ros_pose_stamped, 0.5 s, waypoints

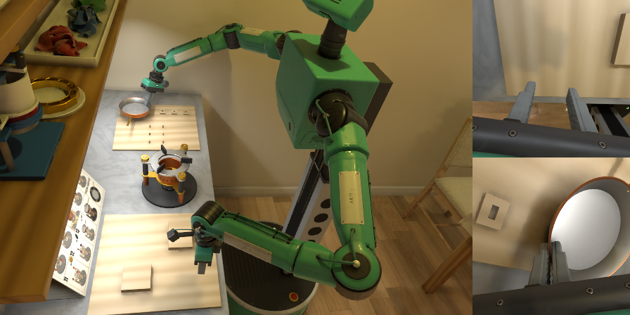R 640 -528 50, 31 24 -92, 72 57 39, 4. L 445 408 101, 0 1 -100, -17 -99 -1, 42. Base. Camera 562 965 1015, -21 -73 -65, -98 15 14
right_pose: {position: {x: 0.6397, y: -0.5280, z: 0.0496}, orientation: {x: 0.429, y: 0.881, z: 0.180, w: 0.089}}
right_gripper: {position: 0.0044}
left_pose: {position: {x: 0.4452, y: 0.4075, z: 0.1012}, orientation: {x: -0.996, y: 0.084, z: 0.001, w: 0.003}}
left_gripper: {position: 0.0418}
base: {forward: 0.0000, left: 0.0000, turn_left: 0.000}

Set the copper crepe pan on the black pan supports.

right_pose: {position: {x: 0.6179, y: -0.4911, z: 0.1077}, orientation: {x: 0.494, y: 0.845, z: 0.179, w: 0.103}}
right_gripper: {position: 0.0000}
left_pose: {position: {x: 0.4449, y: 0.4075, z: 0.1013}, orientation: {x: -0.996, y: 0.084, z: 0.000, w: 0.002}}
